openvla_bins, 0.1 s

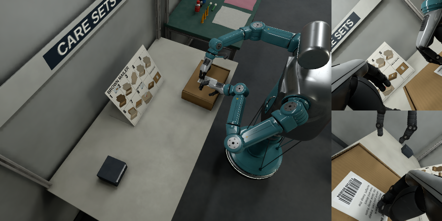R 248 -220 1470, -5 57 82, -60 64 -48, 0, tips 15 45 123, 21 49 125, 6 48 124. L 241 -116 1313, -40 31 86, 79 60 15, 50, tips 15 -14 125, 21 -79 126, 4 -79 125. Base. Camera 1228, 0 -52 -85

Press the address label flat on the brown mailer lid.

128 128 128 128 128 128 1 128 128 128 128 128 128 128 128 128 118 138 118 125 136 126 133 128 128 128 128 128 128 128 128 128 128 128 128
